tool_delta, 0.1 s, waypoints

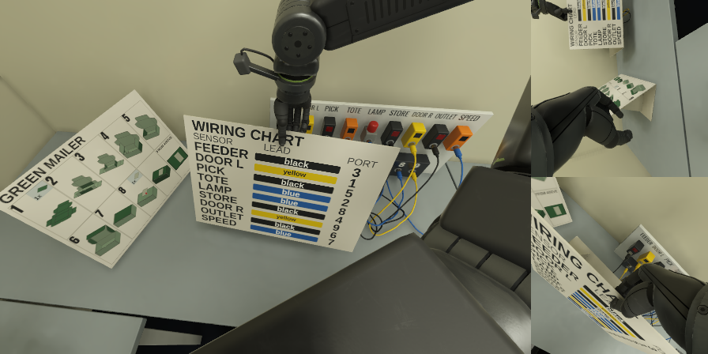R 34 336 330, -6 87 -50, 12 50 86, 0, tips 13 33 104, 18 43 105, 3 43 104, -10 42 102, -23 42 91. L -515 439 3, -49 74 46, -68 0 -73, 14, tips 13 -21 104, 13 -58 105, 6 -37 62, -9 -33 56, -18 -33 50. Base. Head -26 54. Camera 1532, 0 81 58, 100 0 0

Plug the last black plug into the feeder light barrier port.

R500541547500501500501t502530483i498477486m501495497r500497499l500500500 L500500499499499501501t499500500i500500500m500500500l500500500 B500500500 E505500
